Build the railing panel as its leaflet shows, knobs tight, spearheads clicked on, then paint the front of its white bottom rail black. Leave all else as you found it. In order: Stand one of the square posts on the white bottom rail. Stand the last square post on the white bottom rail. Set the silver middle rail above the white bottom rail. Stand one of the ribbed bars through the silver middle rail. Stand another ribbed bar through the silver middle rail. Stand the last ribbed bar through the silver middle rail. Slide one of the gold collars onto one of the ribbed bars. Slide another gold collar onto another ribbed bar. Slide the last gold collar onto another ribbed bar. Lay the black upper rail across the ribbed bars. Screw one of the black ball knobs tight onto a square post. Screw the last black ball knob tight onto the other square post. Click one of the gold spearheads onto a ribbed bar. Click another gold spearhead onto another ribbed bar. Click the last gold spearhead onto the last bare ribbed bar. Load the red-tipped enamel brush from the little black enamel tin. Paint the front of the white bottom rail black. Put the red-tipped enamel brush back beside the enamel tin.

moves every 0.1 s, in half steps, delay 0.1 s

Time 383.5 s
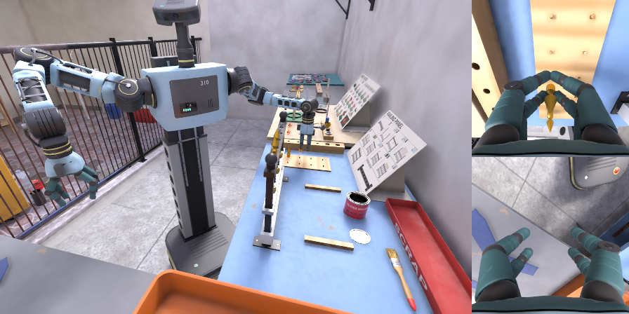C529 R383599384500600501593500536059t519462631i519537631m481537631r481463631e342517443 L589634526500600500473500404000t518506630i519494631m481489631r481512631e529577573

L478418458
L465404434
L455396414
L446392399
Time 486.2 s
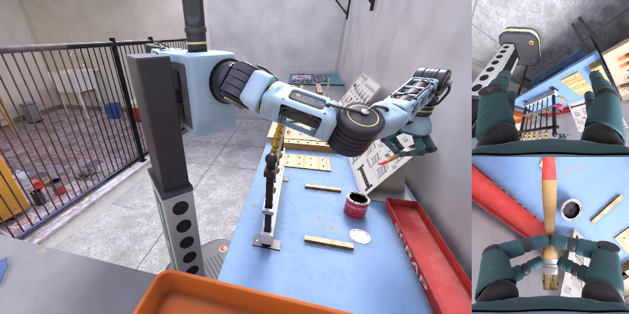C529 R624586403495600497456500590001t519491608i519508608m481517607r481482608e562547365 L478579577520592467585500553112t518566631i519434631m481434631r481566631e403518553

hold
R496502500494490499500
R498510499487478498500
R500518500478464496500
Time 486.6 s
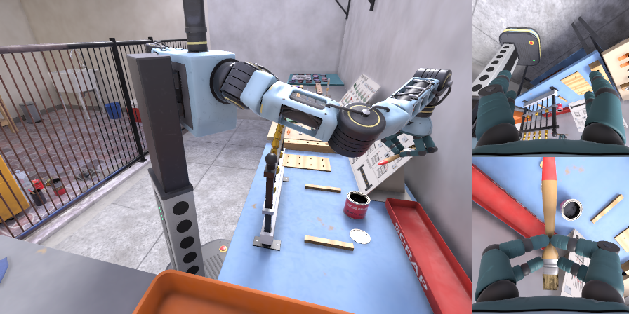C529 R624586403496600497455501589001t519491608i519508608m481517607r481482608e562547365 L478579577520592468585500553112t518566631i519434631m481434631r481566631e403518553

R500522500471454495500
R500524500467446495500
R498526499465444494500
R497526501465442494500
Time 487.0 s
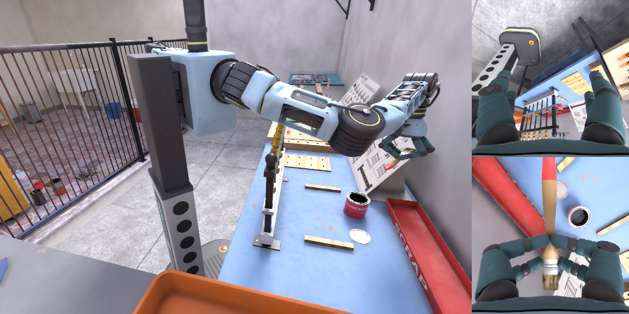C529 R624590402500599483437513577001t519491608i519508608m481517607r481482608e563548367 L478579577520592468585500553112t518566631i519434631m481434631r481566631e403518553

R497528501464442496500
R497528501463442498500
R498528499463442502500
R498528499463442504500
